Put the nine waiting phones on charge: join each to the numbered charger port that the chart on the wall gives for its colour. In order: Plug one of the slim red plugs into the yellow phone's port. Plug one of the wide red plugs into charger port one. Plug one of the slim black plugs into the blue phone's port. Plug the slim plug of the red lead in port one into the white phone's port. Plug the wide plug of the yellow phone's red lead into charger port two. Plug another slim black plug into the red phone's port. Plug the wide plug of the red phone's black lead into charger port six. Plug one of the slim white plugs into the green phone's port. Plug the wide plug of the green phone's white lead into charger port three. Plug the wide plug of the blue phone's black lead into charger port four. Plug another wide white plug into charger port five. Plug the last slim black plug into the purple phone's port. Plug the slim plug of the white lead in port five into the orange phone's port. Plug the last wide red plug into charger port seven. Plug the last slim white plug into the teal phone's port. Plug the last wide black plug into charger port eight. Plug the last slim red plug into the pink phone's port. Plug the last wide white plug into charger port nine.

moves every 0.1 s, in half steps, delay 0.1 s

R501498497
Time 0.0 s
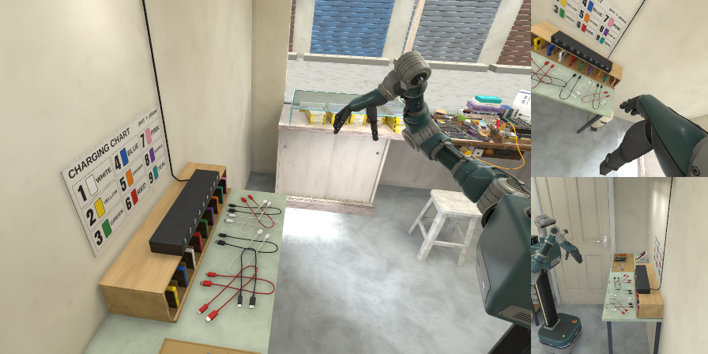C533 R571588454500600500409500540096t515488623i521606624m504606625r487607622l472604602e638598480

Rm500498500
Ri498500500m500481499r500489501l500498501
Ri496500500m500456485r500458494l502476507
Ri495500500m502446462r502437467l506446496
Rm502460457r503451448l507440468
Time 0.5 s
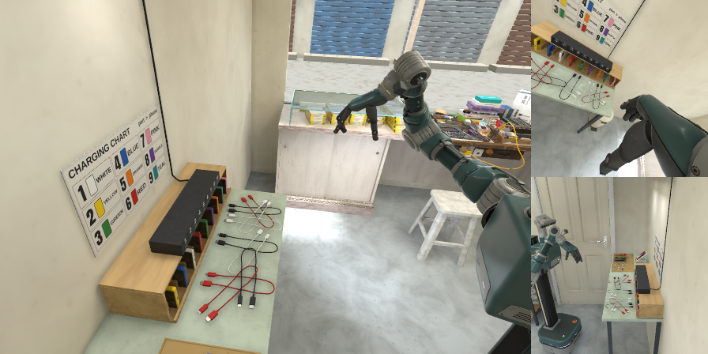C533 R571588454500600500409500540085t515488623i518605624m504571617r487575620l473588608e638598480

Ri498500500m502484470l505463455
Rl501490466
Rm500499494l500500486
Rm500500496r500500495l500501494
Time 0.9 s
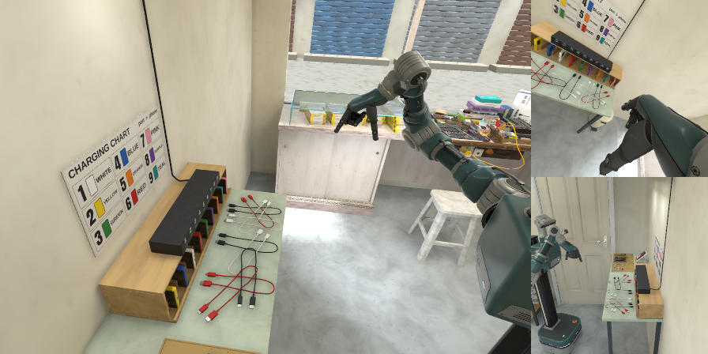C533 R571587454500600500409500540072t515488623i515605624m506544578r490540571l478538564e638598480

R502498496m500500497
R502490496e503494501
R502480496e503482501
R500468496e504470502
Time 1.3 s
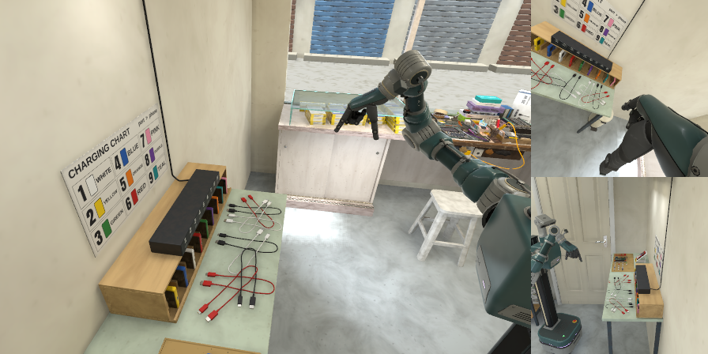C533 R571586454500600500409500540072t515488623i515606624m506544575r490540566l479539560e638598480

R500460496e505462502
R501452497e503456501
R502444496e500454500
R502444496e500452500
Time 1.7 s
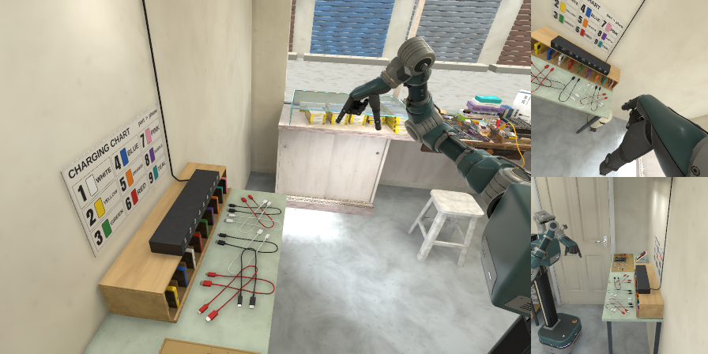C533 R571578454500600500409500540072t515488623i515606624m506544575r490540566l479539560e638590480

R502448495e500454500
R501454497e503458501
R501456497e503460501
R501460497e503462501
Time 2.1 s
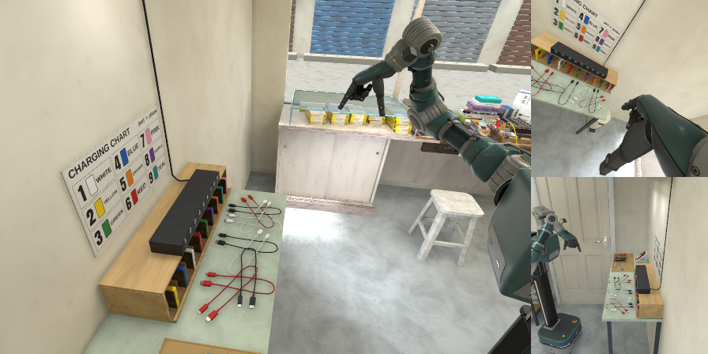C533 R571568454500600500408500540072t515488623i515606624m506544575r490540566l479539560e637580480

R502460496e503462501
R502460496e505462502
R502460496e505464502
R501462497e503466501
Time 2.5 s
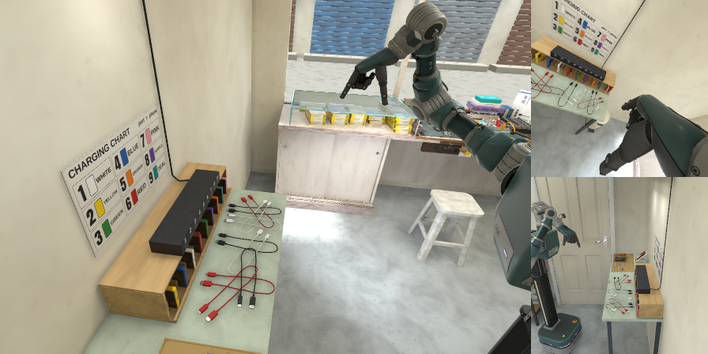C533 R571560454500600500408500540072t515488623i515606624m506544575r490540566l479539560e637572480

R500462496e501466502
R500458496e503460501
R502460495e505462502
R502464496e505468502
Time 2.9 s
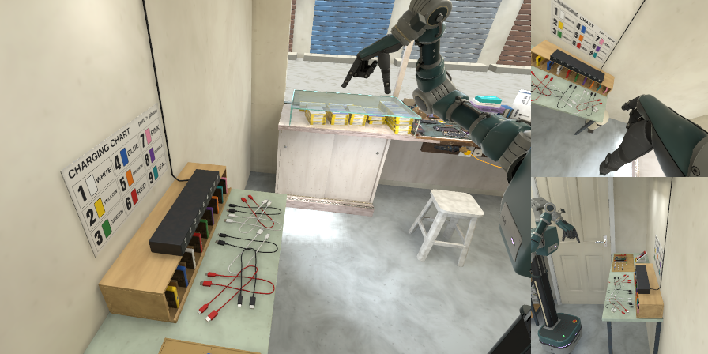C533 R571551454500600500408500540072t515488623i515606624m506544575r490540566l479539560e637564480

R502468496e504472502
R501458497e504464502
R500454496e504458502
R502452495e505454502
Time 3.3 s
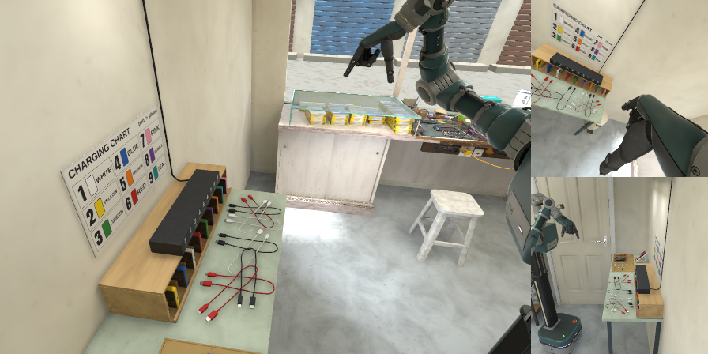C533 R571544454500600500409500540072t515488623i515606624m506544575r490540566l479539560e637556480

R502454495e505458502
R502458496e503462501
R502458496e503464501
R501462497e503466501
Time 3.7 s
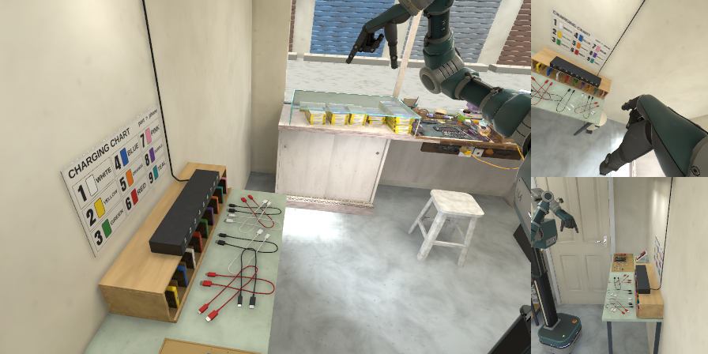C533 R571535454500600500409500540072t515488623i515606624m506544575r490540566l479539560e637547480

R501466497e504468502
R502466496e506466503
R502468495e509466504
R502476495e509476504
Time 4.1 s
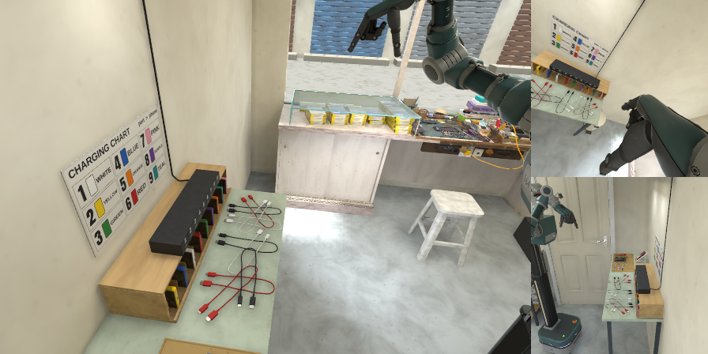C533 R571528454500600500409500540072t515488623i515606624m506544575r490540566l479539560e637540480

R502486496
hold
hold
hold
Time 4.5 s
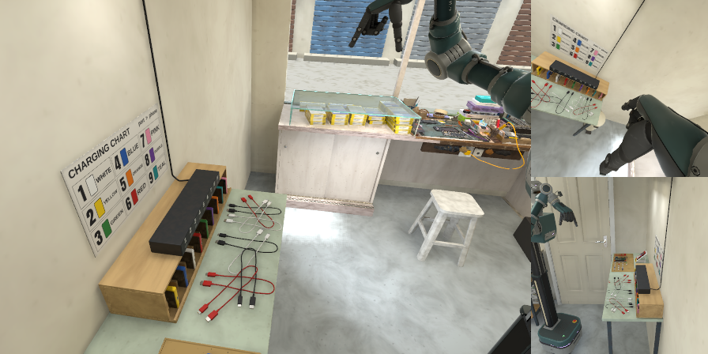C533 R571526454500600500409500540072t515488623i515606624m506544575r490540566l479539560e638536480

hold
R502498495 B502502501
B507507505
B514515510
B522524516
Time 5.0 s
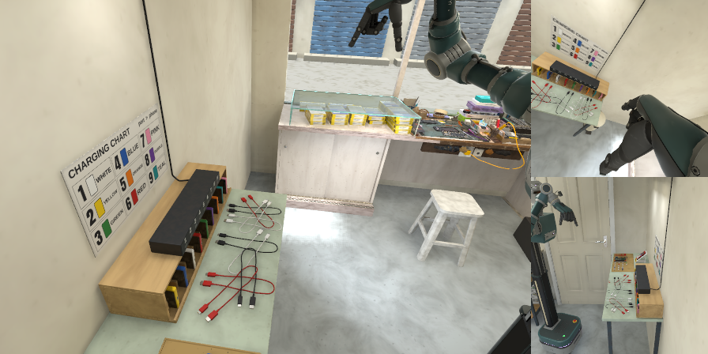C533 R570525454500600500408500540072t515488623i515606624m506544575r490540566l479539560e636536480

B530532521
B536539525
B541545529
B544549531
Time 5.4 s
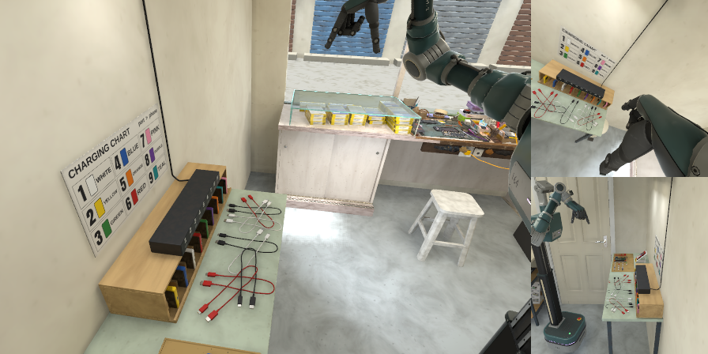C533 R549526442500600500406500535072t515488623i515606624m506544575r490540566l479539560e613536472

B547552533
B548553534
B548553535
B546552534
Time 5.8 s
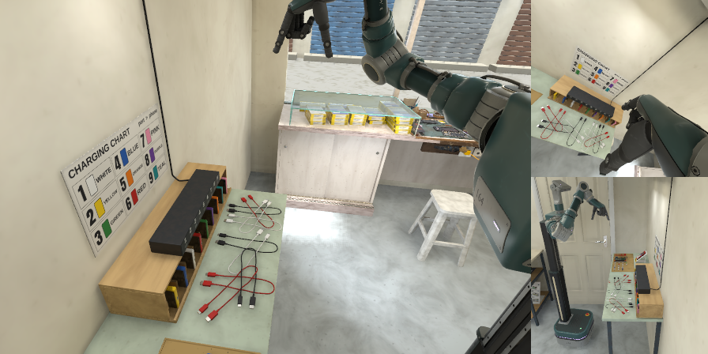C533 R516526420500600500403500526072t515488623i515606624m506544575r490540566l479539560e578536456

B544549532
B540545529
B536539525
B530532521
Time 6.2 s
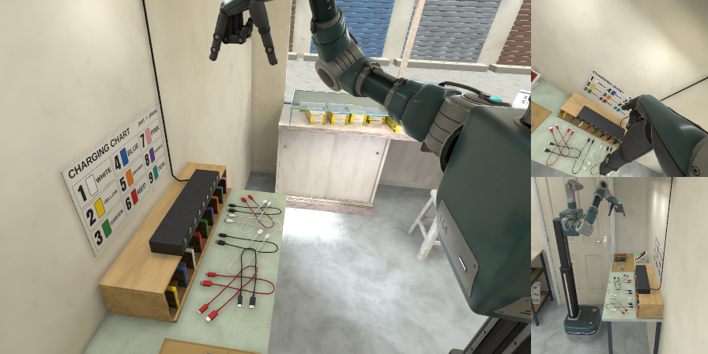C533 R486526395500600500401500517072t515488623i515606624m506544575r490540566l479539560e545536437

B523524516
B516516511
B508508505
hold
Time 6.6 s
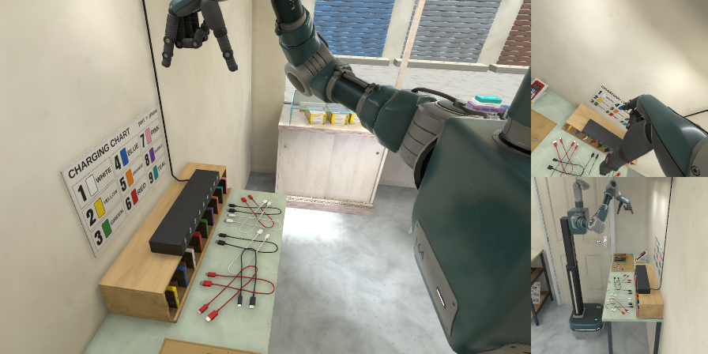C533 R470526381500600500401500512072t515488623i515606624m506544575r490540566l479539560e528536426

hold
hold
hold
hold
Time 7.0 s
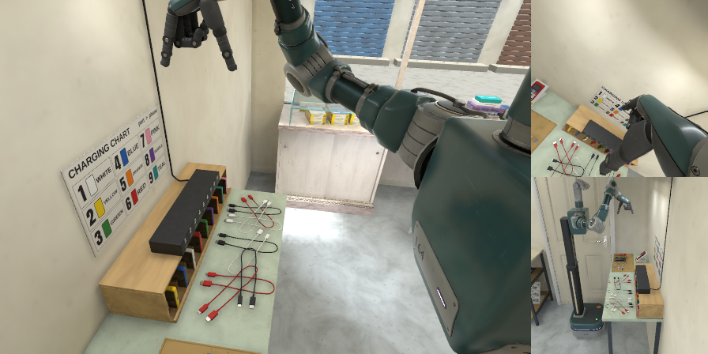C533 R471525382500600500401500512072t515488623i515606624m506544575r490540566l479539560e527536425

hold
hold
hold
hold
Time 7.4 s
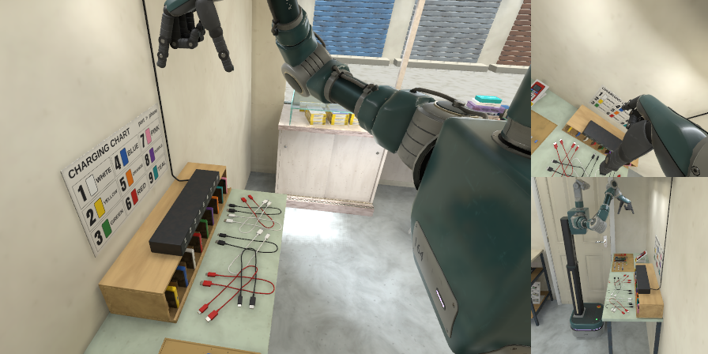C533 R470526381500600500401500512072t515488623i515606624m506544575r490540566l479539560e526536425

hold
E496503
E476518
E446540
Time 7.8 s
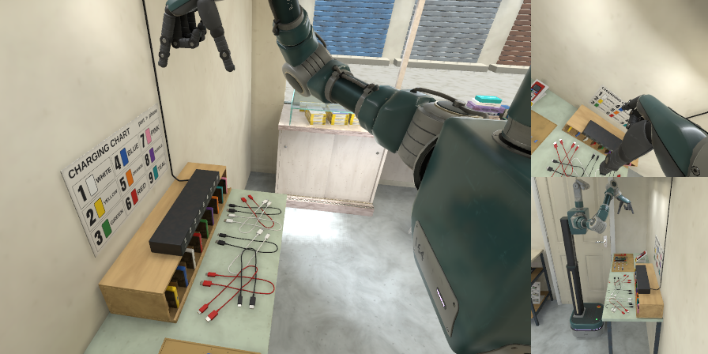C533 R470526381500600500401500512072t515488623i515606624m506544575r490540566l479539560e526536425

E418561
E406569
E418560
E447539
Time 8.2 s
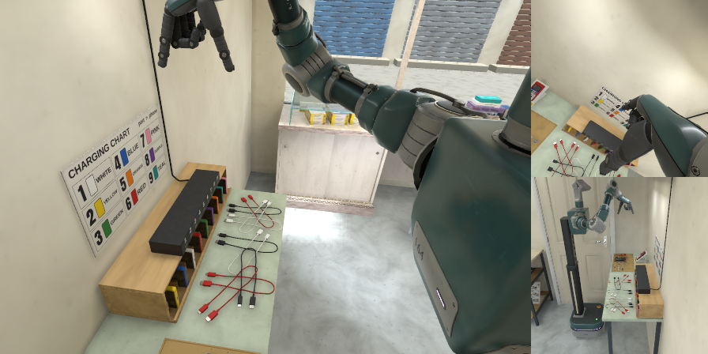C533 R470526381500600500401500512072t515488623i515606624m506544575r490540566l479539560e526536425

hold
hold
hold
hold
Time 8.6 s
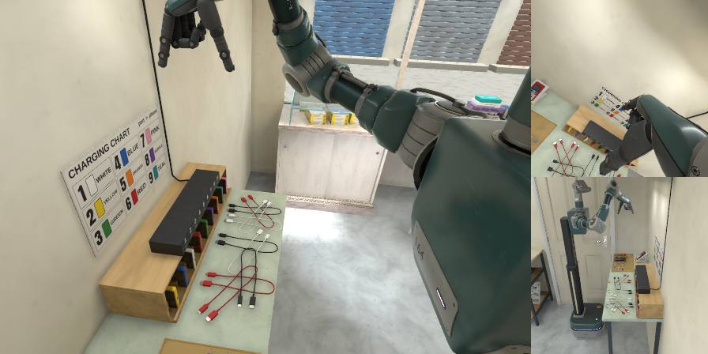C533 R470526381500600500401500512072t515488623i515606624m506544575r490540566l479539560e526536425

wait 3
R501500494498500501500
R498504491496502501500
R495508484490504500500
R491510476486506501500
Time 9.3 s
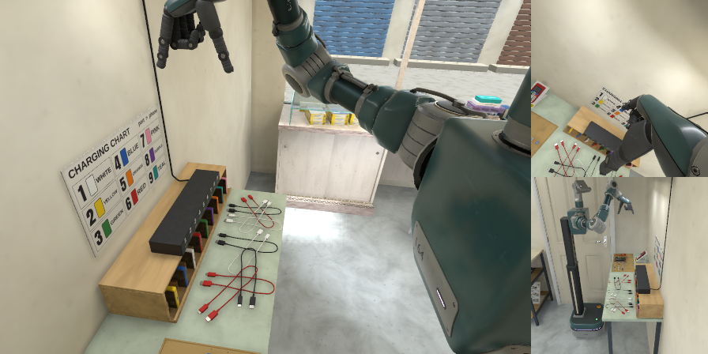C533 R469526380500600498401500513072t515488623i515606624m506544575r490540566l479539560e526537425

R488514472478506502500
R485518466474508503500
R483522462468512502500e494536499
R482524455463514501500e489544496
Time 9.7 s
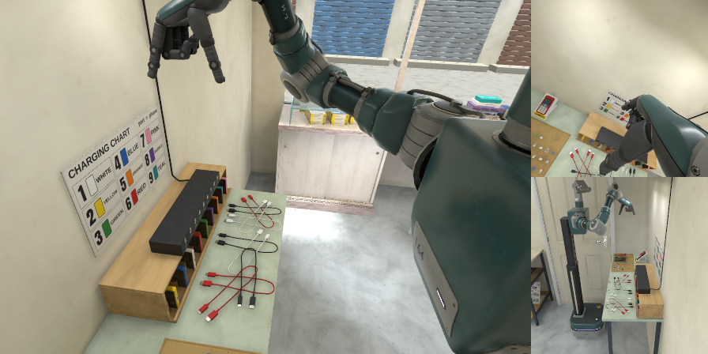C533 R466529374498598482402501518072t515488623i515606624m506544575r490540566l479539560e525540425

R480526449456514499500
R479526445451516496500
R481526444445520492500
R484524444441522490500e502556496
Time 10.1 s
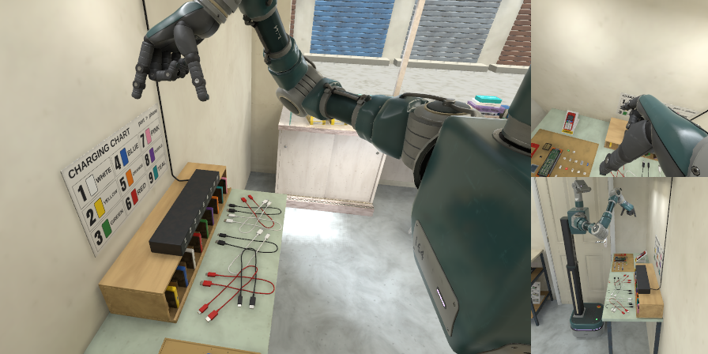C533 R461535363496588453404510527072t515488623i515606624m506544575r490540566l479539560e523548424

R484522444436524487500e503566495
R485520446429526482500e508570494
R486518450426528477500e511572491
R488516456422530473500e515572490
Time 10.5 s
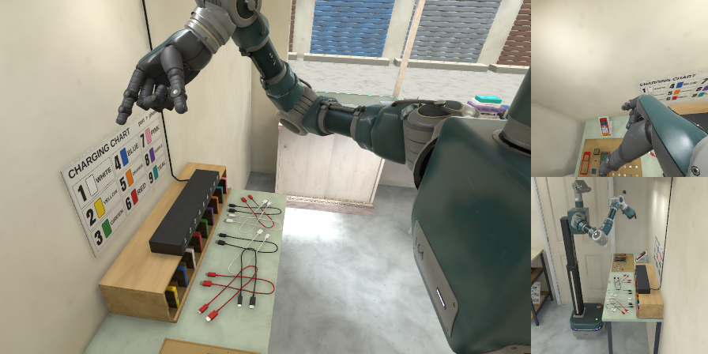C533 R458538351492558419412535533072t515488623i515606624m506544575r490540566l479539560e523560422

R491514463420530467500e523576490
R493512472415530460500e530578489
R494510482412530457500e536576487
R492512493410530451500e543576486
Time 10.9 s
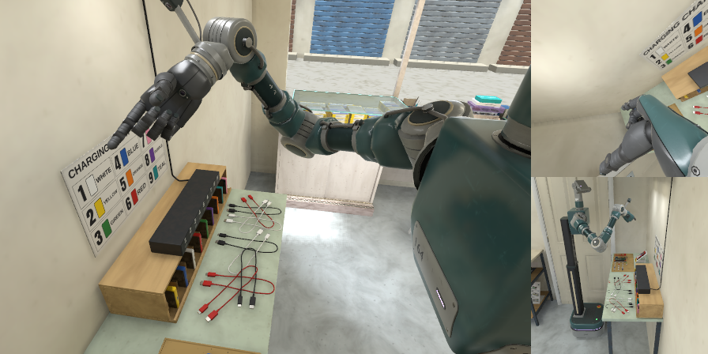C533 R455539344481508402432570519072t515488623i515606624m506544575r490540566l479539560e527575420

R496512495404526443500e549576484
R505512483391512433500e553572483
R509512473379498425500e553564483
R504512476373490417500e550558483
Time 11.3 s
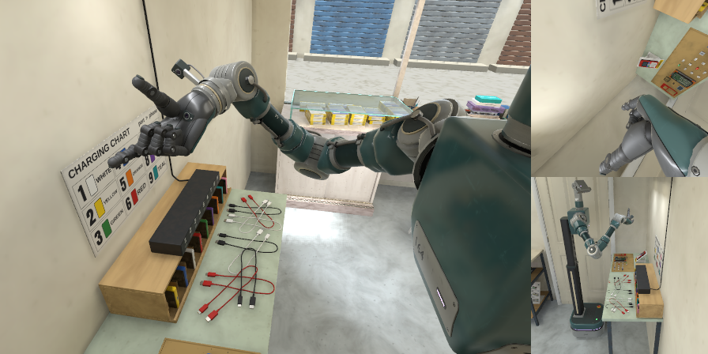C533 R454539343459455421467588467072t515488623i515606624m506544575r490540566l479539560e536590417

R493520495372488410500e552552482
R481536515373490404500e553548481
R471558531373494401500e558546480
R464584541376498399500e559544478
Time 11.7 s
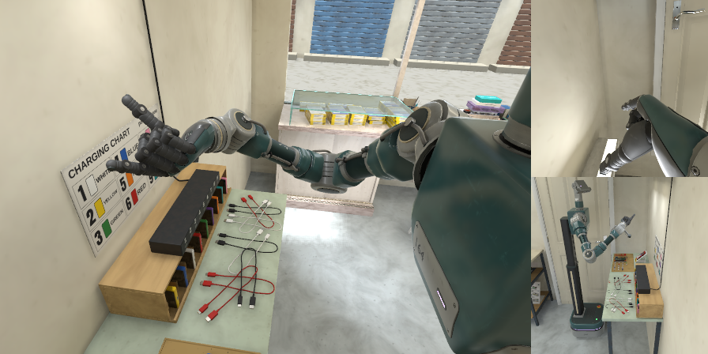C533 R450544345425441470514531406072t515488623i515606624m506544575r490540566l479539560e547600414

R464612544379502397500
R470638542384506396500
R481662538388510397500
R499676534392516399500
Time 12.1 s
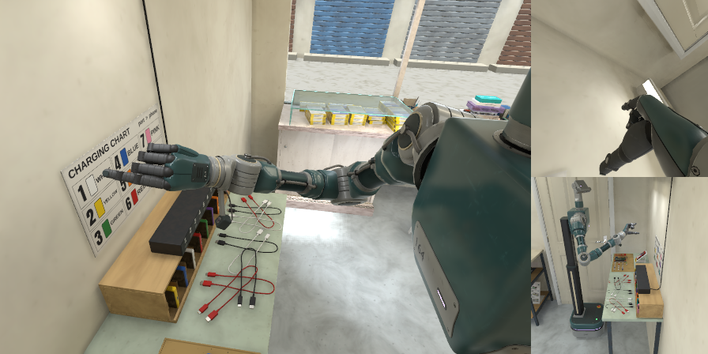C533 R442570356400498501500442418072t515488623i515606624m506544575r490540566l479539560e559608410

R521682537396522404500
R541672542404528415500
R555658543415534425500e577516477
R565642540424538433500e570506482
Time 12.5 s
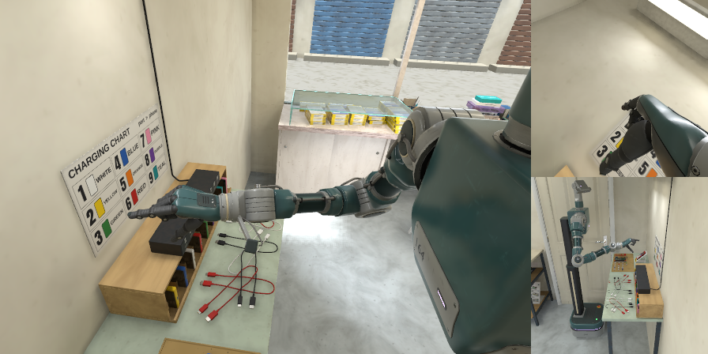C533 R447608365419558494444420477072t515488623i515606624m506544575r490540566l479539560e573613405

R571630535431538439500e567502485
R576618529439538446500e563500483
R577606520447538450500e557496485
R576592516454536455500e551494487
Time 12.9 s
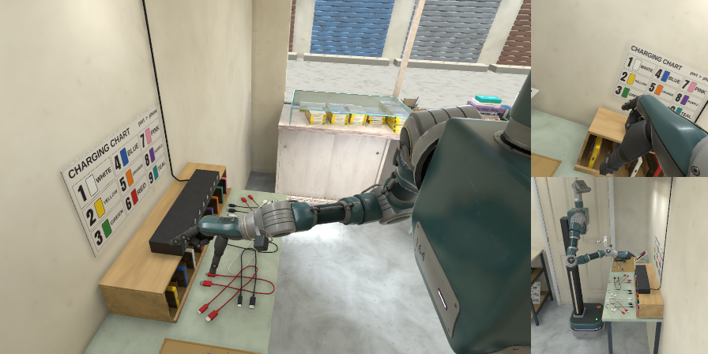C533 R463636371445580478417451529072t515488623i515606624m506544575r490540566l479539560e587614401

R573578511460532460500e545492490
R566566509468528466500e539492492
R559552507475524471500e531492494
R548542505481520477500e525492496
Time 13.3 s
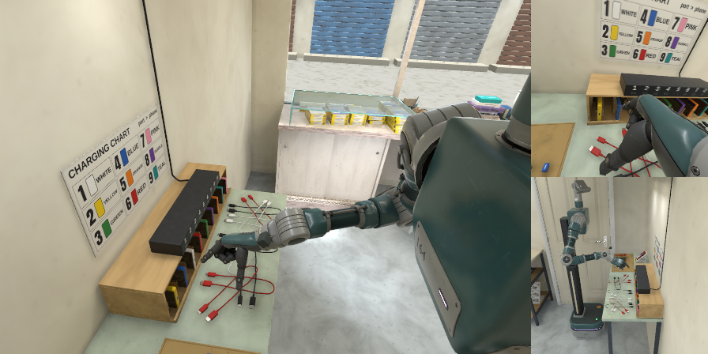C533 R478652373461585465418485556072t515488623i515606624m506544575r490540566l479539560e596613398

R535528503486516483500e519494498
R523518500491510489500
R512508498
hold
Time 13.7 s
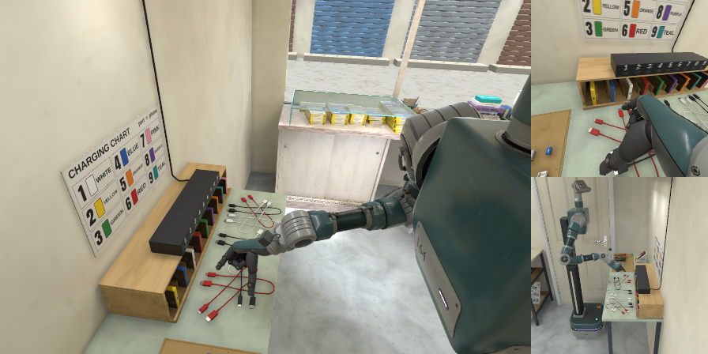C533 R485657374466586461424500565072t515488623i515606624m506544575r490540566l479539560e601612397

hold
R500500497
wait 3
R502500496
hold
hold
R500498497
hold
R496500498t500503501i500498501
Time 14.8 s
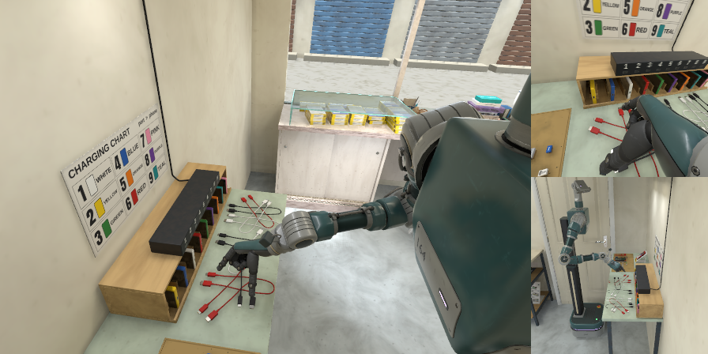C533 R485657374467586461423500564072t515488623i515606624m506544575r490540566l479539560e601612397

R480502498t500508502i500492502
R460510498497500500500t500511501i500488501
R442536498t500512500i500489500
R435560495498498501500t500509498i500493498
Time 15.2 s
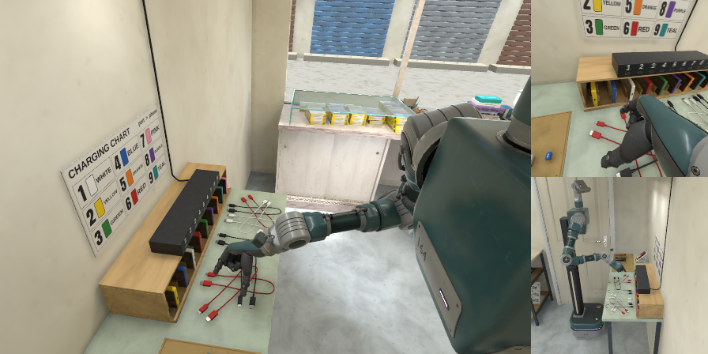C533 R480659374467585460423500564056t515498625i515594626m506544575r490540566l479539560e597614397

R441572490t500509493i500492490
R453568492t500511485i500488482
R468558492t501510485i501490485
R481542492t501509489i501491492
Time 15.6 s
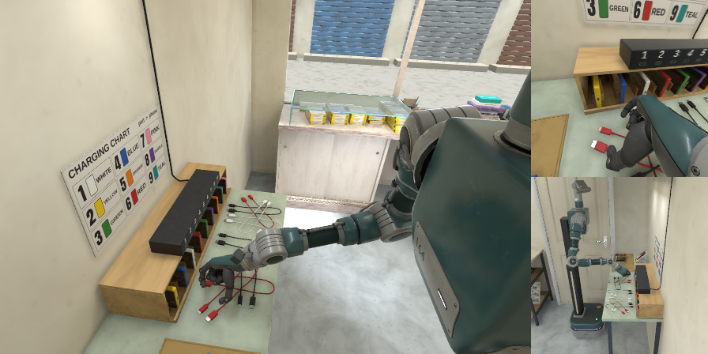C533 R468673373467585459423501563034t516512614i516579612m506544575r490540566l479539560e586620392

R492522493500498500500t501511495i501490498
R499508496t500510498i501489500
Rt501510500i501495500
Rt500502500i500499500
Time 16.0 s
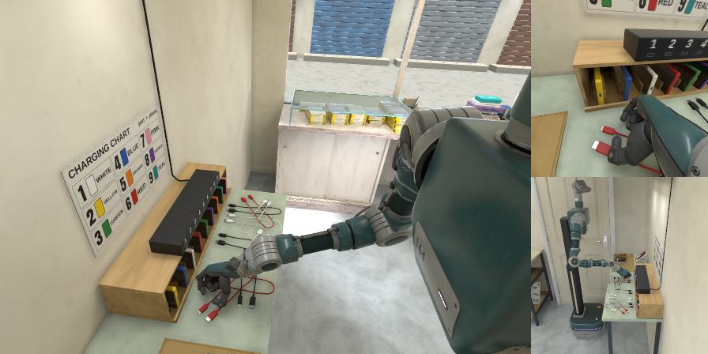C533 R466677372467585458422501563016t517524606i517567608m506544575r490540566l479539560e582622390

Rt500500499i501495498m500500498r500501499l500500499
Rt500496500i500498500m500500499r500501500l501500500
Rt501502500m500500501
Rt501505499i501496499m501500500r500500499l500500499
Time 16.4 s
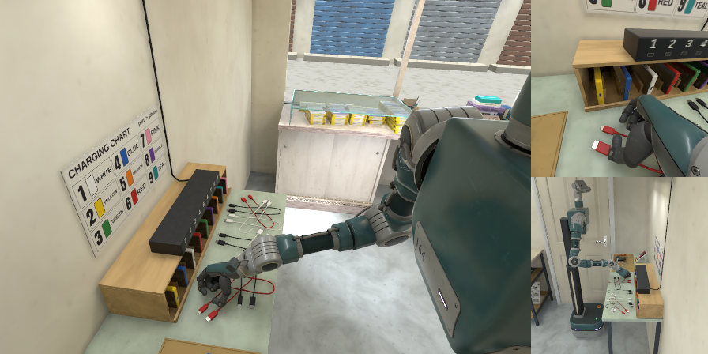C533 R466677372467585459422501563014t517525606i518565607m506544573r490541566l479539560e582622390

R497502492t500501500i499500500m500500501r500499500l499500500
R486510483498498497500t500502499i500498499l499500500e478502505
R483516478496498495500t500500501i500502501r500500501l500500501e470502504
R486518483496498495500l501500500e476502499
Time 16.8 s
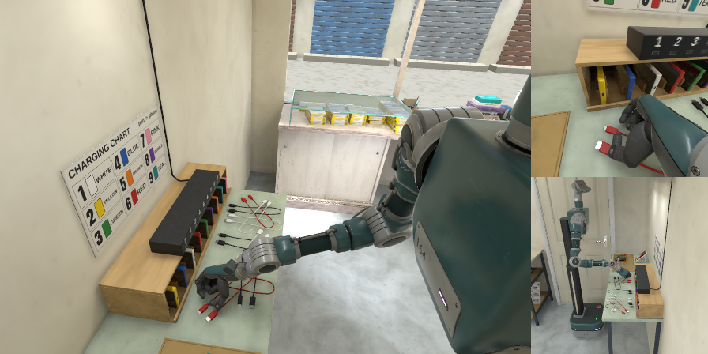C533 R465679370469585457422502562010t517528606i518563607m506544574r490540566l478539559e581622389

R493518488498500497500e487504493
R498514491
R502510496
hold
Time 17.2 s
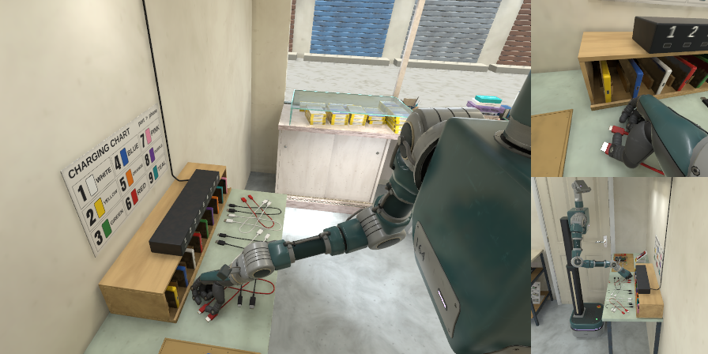C533 R463682368470585456422505562010t518529606i518565608m506544574r490540566l479539559e577623388

hold
Rt499503500i500497500
Rt499505500i500495500
Ri500495500
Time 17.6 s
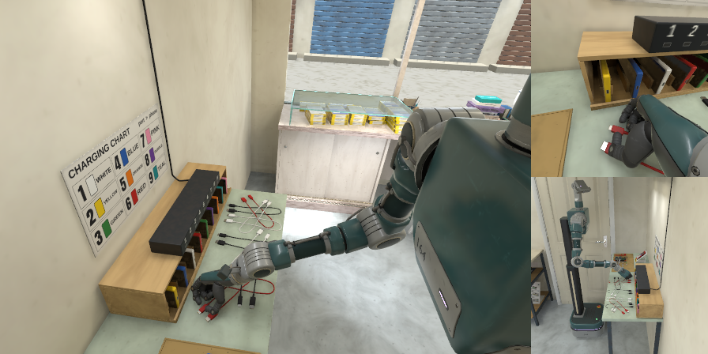C533 R463682368470585456422505562008t519530606i518563608m506544574r490540566l479539559e577623389

Ri501495500
Ri501495500
Rt499502500i501495500
Rt499500500i500495500
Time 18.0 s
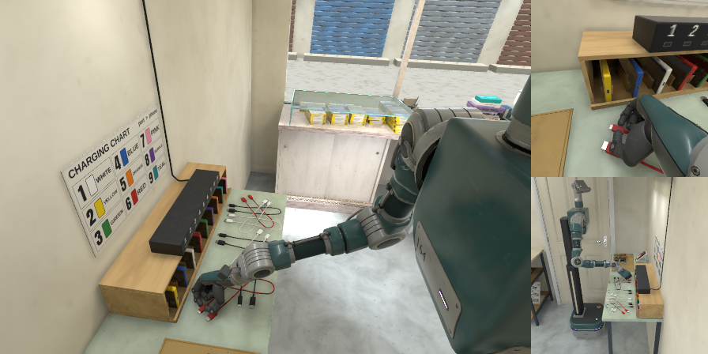C533 R463682368470585456422505562002t519533606i519557608m506544574r490540566l479539559e577623389

Rt499501499i500498498m500500499r500500499
Rt500505497i501496496m500500497r500500497l500500498
Rt500508496i501493495
Rm500500497r500500497l501500497
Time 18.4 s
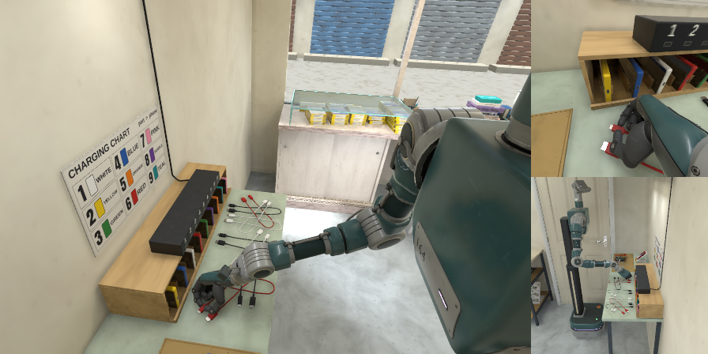C533 R463682368470585456422505562002t519534606i519557608m506544572r490540564l479539558e577623388

Rt499506497m500500497r500500497
Rm500500497r500500497l501501497
Rm500500497r500500497
hold
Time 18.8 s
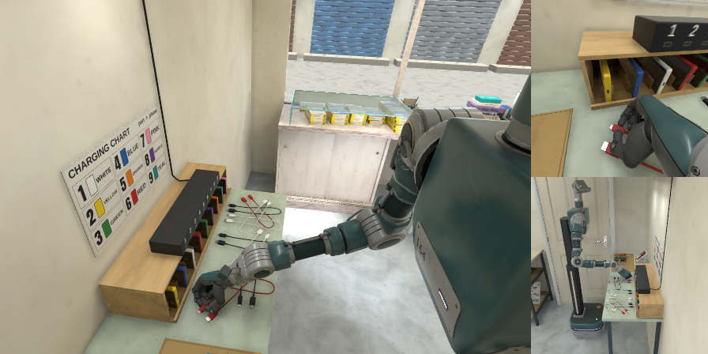C533 R463682368470585456422505562002t519534606i518557608m506544569r491540561l479540555e577623388

Rm500500497r500500497l500500498
R506496498505500503500
R504490499508502507500m500500497r499501498l500500498
R497490500505510506500t500505497i502493496m500500497l500501499
R488494502502520503500t500502498i501496497m500501498r499501499l500501499
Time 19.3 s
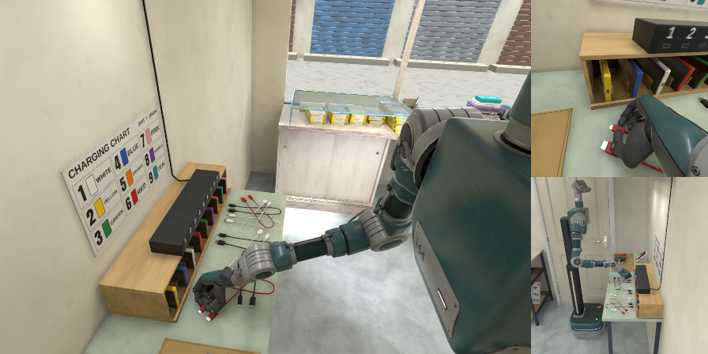C533 R463681368468585458422502562002t518534606i518557608m506544565r490540558l479540552e578624387

R487498503501526502500t500502499i501496498r500502499
R485498504500530500500m500501501
R487498506500530500500r500501500l500500501
R487500506500526500500t500502498m500500501e485512456
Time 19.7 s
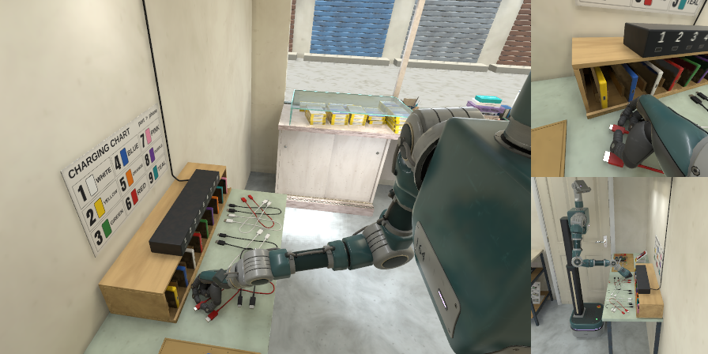C533 R460681370461585465433500574002t518534606i519557608m506545563r490542557l479541552e578628375

R492506503501518502500e487504487
R497512500e491500505
R500510497r500500501
Rt499501499m500500501
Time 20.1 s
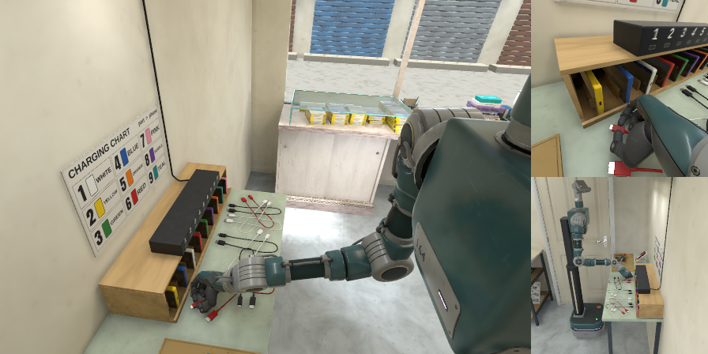C533 R458682371456585470443500582002t519534606i519557608m506545564r490542557l478541552e576629370

Rt499502499
Rt500503499i501494497m500500499r500501499l500500499
Ri501495498m500500499
Rt500501499i500498499r500500499l501500500
R500504497t500499500i500501500m500500501r500499501l500500501
Rt500498500i500502500
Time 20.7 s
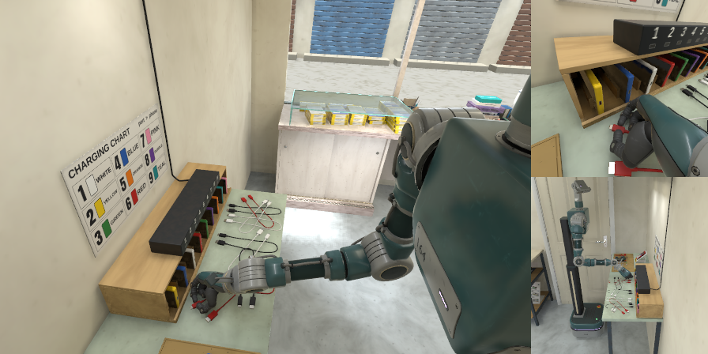C533 R458682371456585470444499583002t519534606i519557608m506545564r490543557l478541552e576629370

Rt500497501i500502500
Rt500497500i500503500
Rt499495501i499507500m500500501r500500501l501500501
Rt499497500m500499505r500500503
